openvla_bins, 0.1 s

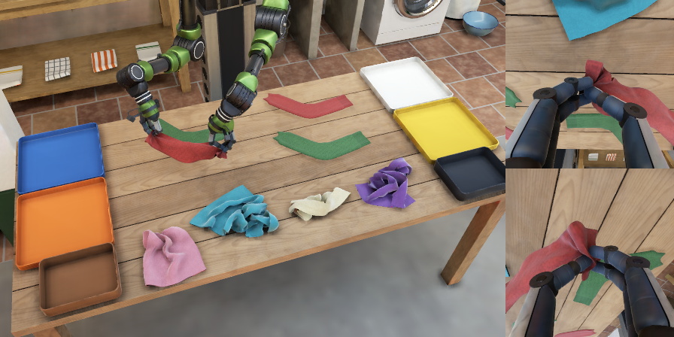R -372 -135 1766, 0 67 74, -72 -51 46, 0, tips 0 -5 141, 12 7 143, -12 7 143. L -109 -77 1712, 1 67 74, -97 18 -15, 0, tips 0 1 140, 12 -4 144, -12 -2 143. Base. Camera 1393, 0 -67 -74

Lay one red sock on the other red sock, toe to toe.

128 128 128 128 128 128 0 128 128 128 128 128 128 128 128 128 128 129 128 128 128 128 0 128 128 128 128 128 128 128 128 128 125 136 128
